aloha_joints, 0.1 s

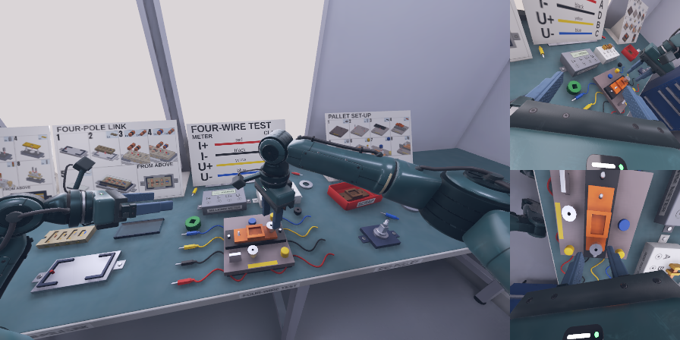R joints 90 7 -86 80 89 -93 126, 473 32 97, 1 1 -100, 80 59 1, 42. L joints -10 43 34 130 -94 69 -5, 415 311 165, 72 -56 -40, -48 -83 28, 110. Torso joints 247. Base. Camera 118 15 458, 85 14 -51, 17 -99 0
[-0.174, 0.753, 0.599, 2.268, -1.634, 1.207, -0.086, 1.00, 1.572, 0.129, -1.499, 1.390, 1.552, -1.630, 2.195, 0.38, 0.247, 0.000, 0.000, 0.000]

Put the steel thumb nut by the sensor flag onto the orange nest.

[-0.178, 0.749, 0.599, 2.268, -1.635, 1.205, -0.091, 1.00, 1.566, 0.124, -1.492, 1.405, 1.549, -1.636, 1.760, 0.38, 0.249, 0.000, 0.000, 0.000]
